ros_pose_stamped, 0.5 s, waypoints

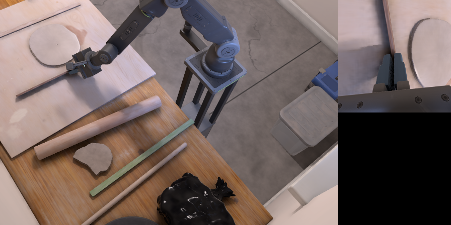R 478 -287 37, 50 -51 -70, 0 -81 59, 5. Camera 803 463 1147, -40 -31 -86, -78 61 14
pose: {position: {x: 0.4784, y: -0.2872, z: 0.0367}, orientation: {x: 0.918, y: 0.080, z: 0.247, w: 0.299}}
gripper: {position: 0.0047}

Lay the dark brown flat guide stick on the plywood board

pose: {position: {x: 0.4782, y: -0.2872, z: 0.0344}, orientation: {x: 0.918, y: 0.080, z: 0.247, w: 0.299}}
gripper: {position: 0.0197}
